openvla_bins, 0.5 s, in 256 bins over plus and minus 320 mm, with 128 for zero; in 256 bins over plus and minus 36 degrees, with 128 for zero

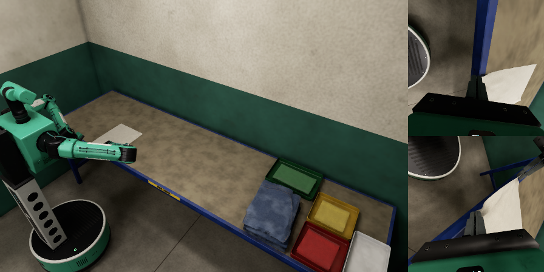R -742 148 2117, -38 35 86, -52 -85 11, 2. L -936 69 2219, 32 43 84, 55 -81 21, 2. Base. Camera 1470, 0 -78 -63

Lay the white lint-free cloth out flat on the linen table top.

128 128 128 128 128 128 39 128 128 128 128 128 128 23 128 128 128
